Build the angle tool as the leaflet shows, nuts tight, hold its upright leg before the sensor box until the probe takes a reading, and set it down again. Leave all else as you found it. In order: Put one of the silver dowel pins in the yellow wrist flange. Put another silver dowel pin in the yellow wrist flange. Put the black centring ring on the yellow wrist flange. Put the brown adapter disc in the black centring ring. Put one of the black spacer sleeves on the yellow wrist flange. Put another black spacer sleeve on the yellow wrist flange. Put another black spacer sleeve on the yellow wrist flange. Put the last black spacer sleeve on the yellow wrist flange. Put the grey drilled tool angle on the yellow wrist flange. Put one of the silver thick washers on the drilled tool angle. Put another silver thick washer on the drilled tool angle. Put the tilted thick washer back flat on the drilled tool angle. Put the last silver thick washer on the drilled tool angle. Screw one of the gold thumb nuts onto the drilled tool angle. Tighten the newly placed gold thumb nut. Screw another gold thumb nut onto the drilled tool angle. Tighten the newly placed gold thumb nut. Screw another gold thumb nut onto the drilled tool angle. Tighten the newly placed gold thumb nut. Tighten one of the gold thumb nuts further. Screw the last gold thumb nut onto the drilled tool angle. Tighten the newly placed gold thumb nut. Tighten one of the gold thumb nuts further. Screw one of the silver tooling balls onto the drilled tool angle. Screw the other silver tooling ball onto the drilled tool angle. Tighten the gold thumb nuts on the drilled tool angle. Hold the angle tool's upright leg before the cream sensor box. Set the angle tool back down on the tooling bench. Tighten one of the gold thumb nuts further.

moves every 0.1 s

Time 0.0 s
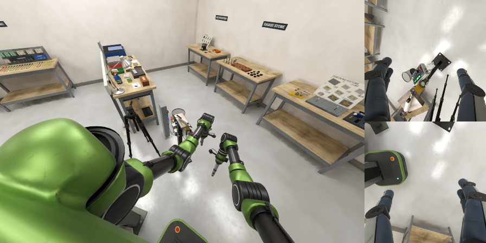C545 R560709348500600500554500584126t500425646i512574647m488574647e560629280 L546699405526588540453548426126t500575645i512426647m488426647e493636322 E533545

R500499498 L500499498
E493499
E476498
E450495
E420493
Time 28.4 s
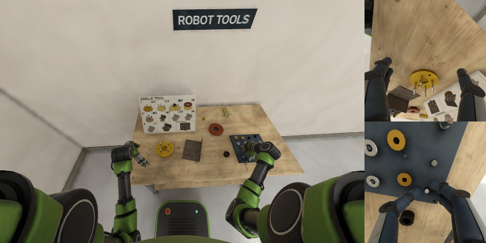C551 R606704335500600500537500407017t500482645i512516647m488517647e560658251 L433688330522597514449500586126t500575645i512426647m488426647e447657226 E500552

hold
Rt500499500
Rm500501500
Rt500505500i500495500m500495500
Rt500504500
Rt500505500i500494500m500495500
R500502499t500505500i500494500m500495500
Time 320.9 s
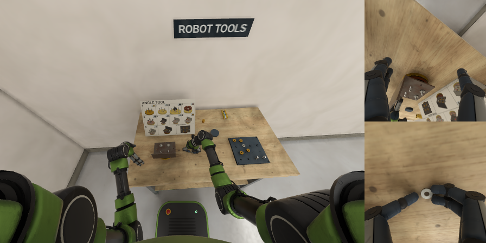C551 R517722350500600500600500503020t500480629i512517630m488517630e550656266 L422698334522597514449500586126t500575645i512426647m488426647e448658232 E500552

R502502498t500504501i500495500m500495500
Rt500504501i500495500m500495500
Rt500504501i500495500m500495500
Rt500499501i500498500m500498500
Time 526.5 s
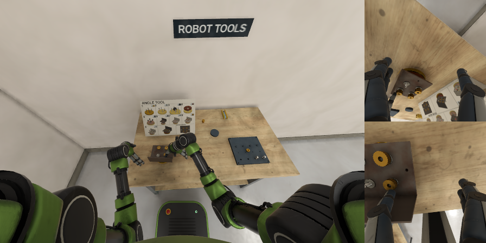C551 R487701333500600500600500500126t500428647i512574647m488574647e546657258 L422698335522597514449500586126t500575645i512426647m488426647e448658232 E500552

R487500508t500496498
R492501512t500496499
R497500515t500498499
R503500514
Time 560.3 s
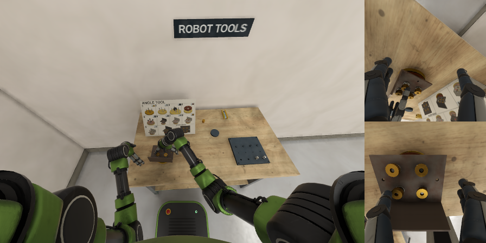C551 R472700340500600500600500505126t500422644i512574647m488574647e537653269 L422698334522597513449500586126t500575645i512426647m488426647e448658232 E500552

R513500507t500503501
R515500502t500504501
R516500497
R514500492t500504502
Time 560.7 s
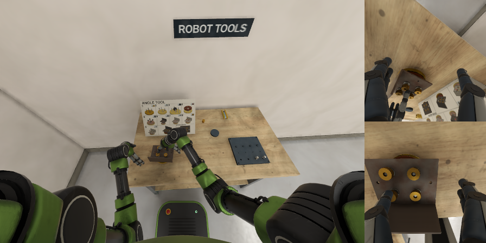C551 R476700341500600500600500505126t500424645i512574647m488574647e538654269 L422698334522597513449500586126t500575645i512426647m488426647e448658232 E500552

R511500488
R506500485
R502500484t500503501
R496500484
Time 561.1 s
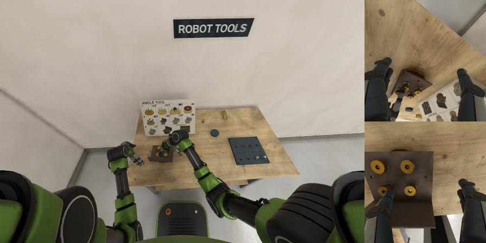C551 R478700337500600500600500505126t500427646i512574647m488574647e541655265 L422698334522597514449500586126t500575645i512426647m488426647e448658232 E500552

R492500486
R487500490
R485500495t500498500
R485500501
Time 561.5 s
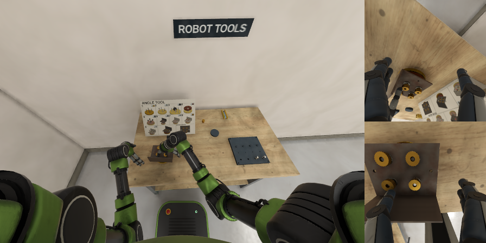C551 R474700335500600500600500505126t500428647i512574647m488574647e540655264 L422698335522597514449500586126t500575645i512426647m488426647e448658232 E500552

R485501506t500497499
R487501511t500496499
R491502514t500497499
R497501515t500499499
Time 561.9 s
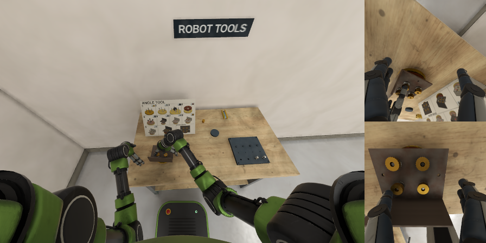C551 R470701338500600500600500505126t500423645i512574647m488574647e538654268 L422698335522597513449500586126t500575645i512426647m488426647e448658232 E500552

R503500514
R509499512
R513499509
R516500504t500502501
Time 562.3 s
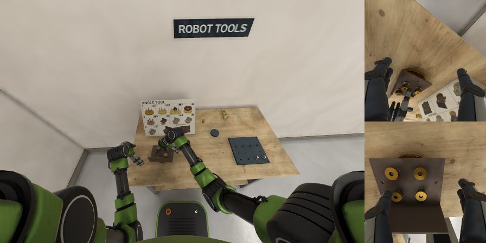C551 R473700342500600500600500505126t500423644i512574647m488574647e537653270 L422698334522597513449500586126t500575645i512426647m488426647e448658232 E500552

R517500500t500503501
R516500495
R514500491t500504502
R509501489
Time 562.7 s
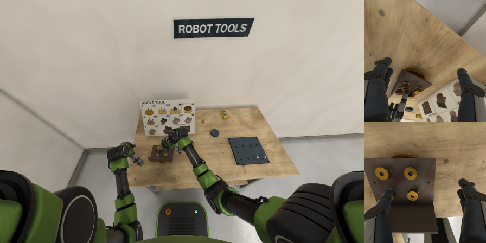C551 R477700341500600500600500505126t500424645i512574647m488574647e539654268 L422698334522597513449500586126t500575645i512426647m488426647e448658232 E500552

R505500489
R501500492t500503501
hold
R500501497
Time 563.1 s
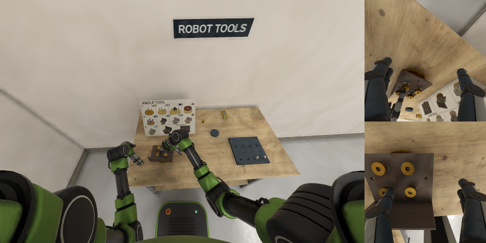C551 R478700339500600500600500505126t500427646i512574647m488574647e540655266 L422698334522597513449500586126t500575645i512426647m488426647e448658232 E500552

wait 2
R501501495t500500501
R501502493t500499500
R498502489
R495502487
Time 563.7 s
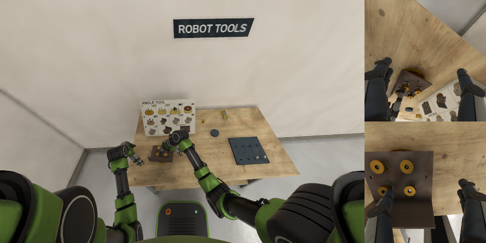C551 R478700337499600500600501505126t500426646i512574647m488574647e541655265 L422698334522597513449500586126t500575645i512426647m488426647e448658232 E500552

R490501488
R486501490
R484500496t500498499
R484499501
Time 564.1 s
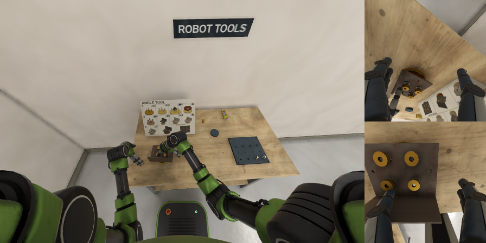C551 R474700335499600500600501505126t500427646i512574647m488574647e540655264 L422698335522597514449500586126t500575645i512426647m488426647e448658232 E500552

R486499507t500497499
R489500511t500498499
R495501513
R501501514
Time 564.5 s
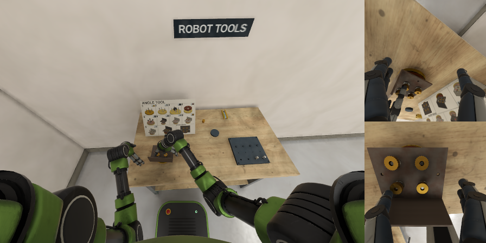C551 R471701337500600500600500505126t500423645i512574647m488574647e538654267 L422698335522597513449500586126t500575645i512426647m488426647e448658232 E500552

R506500513
R509500512t500502501
R512499508
R514499504t500504502
